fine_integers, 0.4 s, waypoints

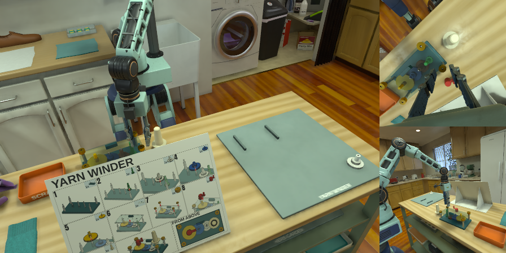R 495 -86 111, 0 0 -100, 37 93 0, 42. Base. Camera 1272 -154 740, -75 25 -61, 36 93 -6
49477,-8591,11108,5929,30851,39,4183,0,0,0

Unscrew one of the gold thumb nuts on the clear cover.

49466,-8756,8878,5965,30825,48,4183,-10,-13,1
